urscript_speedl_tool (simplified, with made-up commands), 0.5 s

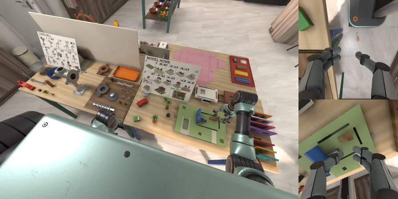R 466 672 256, 3 100 -4, 72 -5 -69, 22, tips 0 -20 145, 12 19 147, -12 19 147. L -210 721 188, 0 100 0, -34 0 -94, 35, tips 0 27 145, 12 -25 146, -12 -26 146. Base. Camera 769, 0 86 51, 100 0 0

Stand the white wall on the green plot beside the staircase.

right: speedl(in_tool([0.045, 0.142, 0.010, 0.02, -0.02, 0.59]), a=5)
right: rq_move(211)
right: set_thumb([0.000, 0.000, 0.000])
right: set_index([0.000, 0.000, 0.000])
right: set_middle([0.000, 0.000, 0.000])
left: speedl(in_tool([0.001, 0.000, 0.000, 0.00, 0.00, 0.00]), a=5)
left: rq_move(184)
left: set_thumb([0.000, 0.000, 0.000])
left: set_index([0.000, 0.000, 0.000])
left: set_middle([0.000, 0.000, 0.000])
set_base([0.000, 0.000, 0.000])
